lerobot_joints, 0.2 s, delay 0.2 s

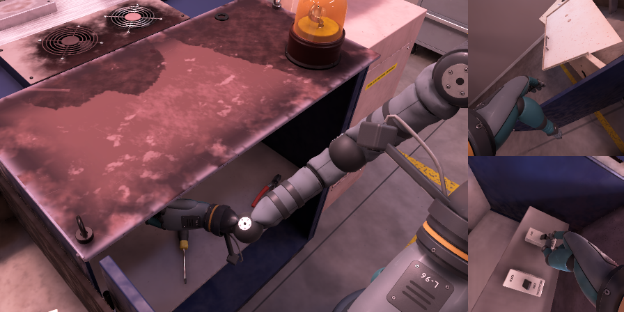R joints 7 28 -2 57 -67 -53 35, 389 -584 766, -24 -94 -24, 96 -27 9, 0, tips 32 78 94, 27 110 122, 5 40 64, -10 38 59, -22 37 55. L joints 97 -3 -66 69 52 -99 62, 523 -82 1115, 0 0 -100, -100 0 0, 96, tips 15 12 123, 21 -106 124, 4 -106 125, -13 -107 122, -28 -104 102. Torso joints 728. Camera 723 -74 1529, -52 -47 -72, -70 71 5
{"right_j1.pos": 7.4, "right_j2.pos": 27.8, "right_j3.pos": -2.5, "right_j4.pos": 57.2, "right_j5.pos": -67.2, "right_j6.pos": -53.3, "right_j7.pos": 35.3, "right_grip.pos": 0, "right_thumb_x.pos": 32.3, "right_thumb_y.pos": 78.2, "right_thumb_z.pos": 94.3, "right_index_x.pos": 27.1, "right_index_y.pos": 109.7, "right_index_z.pos": 121.6, "right_middle_x.pos": 5.3, "right_middle_y.pos": 40.1, "right_middle_z.pos": 63.6, "right_ring_x.pos": -9.8, "right_ring_y.pos": 37.8, "right_ring_z.pos": 58.9, "right_little_x.pos": -22.1, "right_little_y.pos": 37.3, "right_little_z.pos": 54.7, "left_j1.pos": 96.7, "left_j2.pos": -3.2, "left_j3.pos": -66.1, "left_j4.pos": 68.6, "left_j5.pos": 52.0, "left_j6.pos": -99.5, "left_j7.pos": 62.0, "left_grip.pos": 100, "left_thumb_x.pos": 15.0, "left_thumb_y.pos": 12.0, "left_thumb_z.pos": 123.1, "left_index_x.pos": 21.1, "left_index_y.pos": -105.6, "left_index_z.pos": 124.2, "left_middle_x.pos": 4.0, "left_middle_y.pos": -106.2, "left_middle_z.pos": 125.3, "left_ring_x.pos": -12.6, "left_ring_y.pos": -106.9, "left_ring_z.pos": 121.5, "left_little_x.pos": -28.2, "left_little_y.pos": -104.3, "left_little_z.pos": 102.2, "t1.pos": 727.5}

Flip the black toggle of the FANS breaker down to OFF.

{"right_j1.pos": 9.1, "right_j2.pos": 27.2, "right_j3.pos": -4.0, "right_j4.pos": 52.3, "right_j5.pos": -69.6, "right_j6.pos": -52.8, "right_j7.pos": 39.5, "right_grip.pos": 0, "right_thumb_x.pos": 32.1, "right_thumb_y.pos": 78.7, "right_thumb_z.pos": 94.5, "right_index_x.pos": 28.5, "right_index_y.pos": 109.6, "right_index_z.pos": 121.6, "right_middle_x.pos": 5.3, "right_middle_y.pos": 40.1, "right_middle_z.pos": 64.1, "right_ring_x.pos": -9.8, "right_ring_y.pos": 37.2, "right_ring_z.pos": 59.4, "right_little_x.pos": -21.3, "right_little_y.pos": 37.4, "right_little_z.pos": 55.4, "left_j1.pos": 96.7, "left_j2.pos": -3.2, "left_j3.pos": -66.1, "left_j4.pos": 68.5, "left_j5.pos": 52.0, "left_j6.pos": -99.5, "left_j7.pos": 61.9, "left_grip.pos": 100, "left_thumb_x.pos": 15.0, "left_thumb_y.pos": 12.0, "left_thumb_z.pos": 123.1, "left_index_x.pos": 21.1, "left_index_y.pos": -105.6, "left_index_z.pos": 124.2, "left_middle_x.pos": 4.0, "left_middle_y.pos": -106.2, "left_middle_z.pos": 125.3, "left_ring_x.pos": -12.6, "left_ring_y.pos": -106.9, "left_ring_z.pos": 121.5, "left_little_x.pos": -28.2, "left_little_y.pos": -104.3, "left_little_z.pos": 102.2, "t1.pos": 727.4}
